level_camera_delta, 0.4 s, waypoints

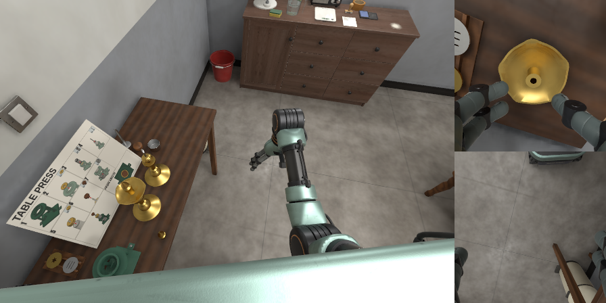R 166 675 379, 0 100 0, -100 0 -10, 126, tips 0 -75 146, 12 74 147, -12 74 147. L -627 821 -55, -8 100 2, 9 3 -100, 44, tips 0 31 146, 12 -30 147, -12 -30 147. Base. Camera 1693, 0 84 54, 100 0 0

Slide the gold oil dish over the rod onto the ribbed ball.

R501500500 L504547494500501500485t500489498i500509499m500510499 B501500500
